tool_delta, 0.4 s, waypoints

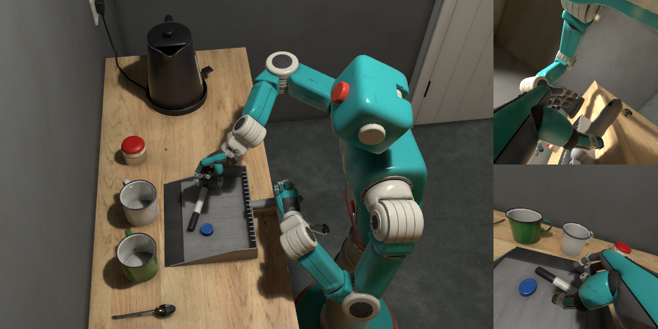R -92 1017 765, -13 82 -56, -97 0 23, 28, tips 10 5 83, 10 57 83, 4 29 49, -7 27 43, -14 26 39. L 98 1026 731, -8 78 63, 9 63 -77, 58, tips 10 3 82, 14 -65 83, 3 -64 83, -8 -65 80, -19 -65 69. Camera 1916, 0 78 63, 100 0 0

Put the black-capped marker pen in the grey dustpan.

done
